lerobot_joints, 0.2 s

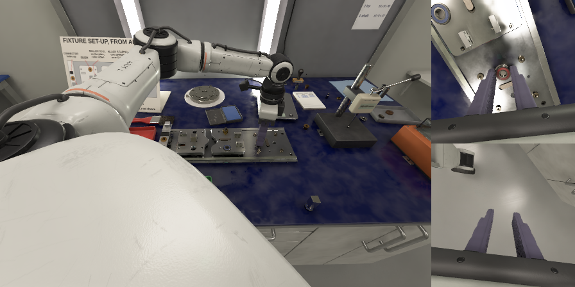R joints 125 59 -109 126 -69 89 -28, 349 -236 179, 0 0 -100, 100 2 0, 35. L joints 93 48 -104 79 94 -79 158, 535 325 31, 0 0 -100, 80 60 0, 27. Torso joints 376. Base. Head 52 46. Camera 120 63 486, 43 55 -72, 78 -62 0
{"right_j1.pos": 124.7, "right_j2.pos": 59.0, "right_j3.pos": -109.0, "right_j4.pos": 125.7, "right_j5.pos": -69.4, "right_j6.pos": 89.1, "right_j7.pos": -27.7, "right_grip.pos": 27, "left_j1.pos": 92.7, "left_j2.pos": 48.1, "left_j3.pos": -103.6, "left_j4.pos": 79.3, "left_j5.pos": 94.2, "left_j6.pos": -78.9, "left_j7.pos": 157.7, "left_grip.pos": 21, "t1.pos": 375.6, "forward.pos": 0.0, "left.pos": 0.0, "turn_left.pos": 0.0, "pan.pos": 51.7, "tilt.pos": 45.8}

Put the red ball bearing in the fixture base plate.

{"right_j1.pos": 124.7, "right_j2.pos": 59.0, "right_j3.pos": -109.0, "right_j4.pos": 125.7, "right_j5.pos": -69.4, "right_j6.pos": 89.1, "right_j7.pos": -27.7, "right_grip.pos": 27, "left_j1.pos": 92.7, "left_j2.pos": 48.4, "left_j3.pos": -103.6, "left_j4.pos": 79.8, "left_j5.pos": 94.1, "left_j6.pos": -78.9, "left_j7.pos": 157.9, "left_grip.pos": 18, "t1.pos": 375.6, "forward.pos": 0.0, "left.pos": 0.0, "turn_left.pos": 0.0, "pan.pos": 51.6, "tilt.pos": 45.8}
